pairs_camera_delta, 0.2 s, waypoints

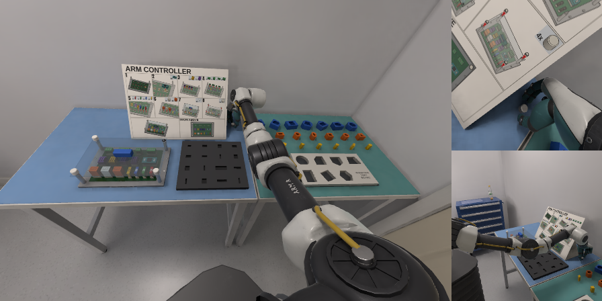R 36 -139 890, -9 68 73, -48 -67 56, 32, tips 15 23 124, 24 70 125, 6 70 125, -10 40 66, -22 39 59. Base. Head -36 40. Camera 574, 9 -68 -73

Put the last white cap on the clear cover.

position x=+1 y=+1 z=+1 grip=-1 thumb thumb_x=+0 thumb_y=+0 thumb_z=+0 middle middle_x=+0 middle_y=+0 middle_z=+0 ring ring_x=+0 ring_y=+0 ring_z=-1 little little_x=+0 little_y=+0 little_z=+0 | base forward=+0 left=+0 turn_left=+0.0
